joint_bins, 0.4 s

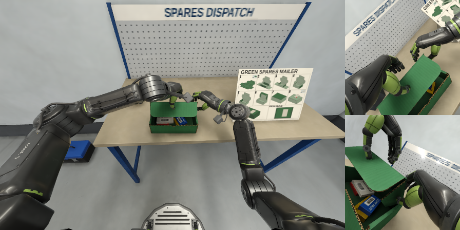R joints 26 15 -4 103 58 -58 -25, 578 -116 138, 45 48 -75, 61 45 65, 28, tips 14 24 124, 21 67 126, 5 67 125, -13 62 122, -27 64 109. L joints 80 25 -72 109 40 -76 58, 531 -19 194, 27 -12 -96, -88 38 -29, 51, tips 15 -14 124, 21 -80 125, 4 -80 125, -13 -81 122, -27 -83 109. Torso joints 443. Base. Head 0 45. Camera 104 -1 534, 70 0 -71, 0 -100 0

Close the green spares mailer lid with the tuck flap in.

126 128 128 128 130 132 123 67 128 128 128 128 128 128 128 128 128 128 128 128 128 128 128 122 128 125 129 121 128 133 137 129 128 129 128 128 128 128 128 128 128 128 128 128 128 128 128 128 128 128 128 128
